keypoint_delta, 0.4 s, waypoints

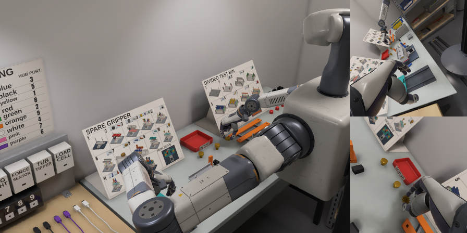R 256 1008 1562, 0 100 0, -94 0 33, 10, tips 15 28 124, 15 63 125, 6 43 68, -10 40 60, -21 40 54. L -43 890 985, 0 100 0, -65 0 -76, 67, tips 15 -6 125, 24 -88 126, 6 -88 125, -10 -40 66, -21 -39 59. Base. Camera 1059, 0 50 87, 100 0 0

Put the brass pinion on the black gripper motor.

R459462399490501506507501490t501513497i502487496m500500496r500501497l500501497 L500500500498500497504500504t500500500i500499500r500500500l500500500 B500500500
